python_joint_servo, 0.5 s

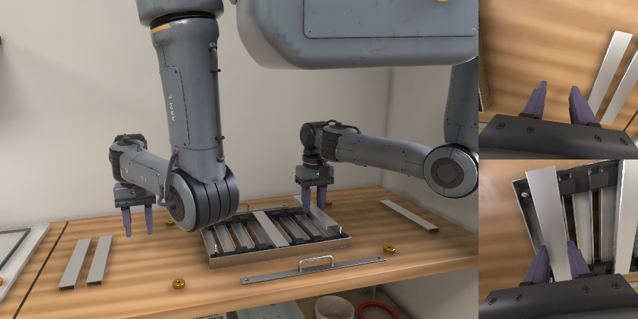R joints -4 2 -24 100 8 -96 13, 383 -110 70, 0 1 -100, -5 100 1, 33. L joints -6 -6 28 104 -26 -96 0, 364 364 70, 0 0 -100, -5 100 0, 40. Torso joints 728. Base. Camera -473 260 458, 95 -18 -26, -19 -98 -3
right.servo_j([-0.062, 0.038, -0.411, 1.752, 0.136, -1.679, 0.228])
right.gripper.move(0.033)
left.servo_j([-0.098, -0.104, 0.482, 1.812, -0.450, -1.684, 0.003])
left.gripper.move(0.040)
torso.move(0.728)
base.move(0.000, 0.000, 0.000)

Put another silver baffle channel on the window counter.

right.servo_j([-0.133, 0.022, -0.113, 1.812, 0.074, -1.677, -0.007])
right.gripper.move(0.024)
left.servo_j([-0.179, -0.058, 0.102, 1.858, -0.372, -1.680, 0.305])
